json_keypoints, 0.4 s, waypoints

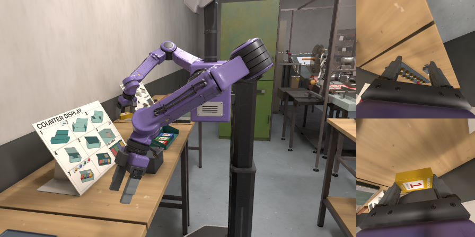R 549 -132 1027, 36 -27 -89, 61 79 1, 79. L 281 594 993, 33 33 -89, -70 71 0, 70. Base. Camera 12 1158 1374, 16 -95 -27, -99 -16 -3
{"right": {"points": [505.8, -99.0, 1134.3, 519.1, -171.0, 1027.1, 579.7, -92.6, 1027.8]}, "left": {"points": [241.7, 554.9, 1098.8, 249.6, 626.5, 992.7, 312.8, 562.0, 992.3]}, "base": [0.0, 0.0, 0.000]}

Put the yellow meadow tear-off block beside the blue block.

{"right": {"points": [429.5, -107.4, 1166.1, 408.8, -174.5, 1059.1, 491.1, -140.2, 1058.8]}, "left": {"points": [241.5, 554.8, 1098.9, 249.4, 626.5, 992.8, 312.6, 561.9, 992.4]}, "base": [-0.1, 0.0, 0.000]}
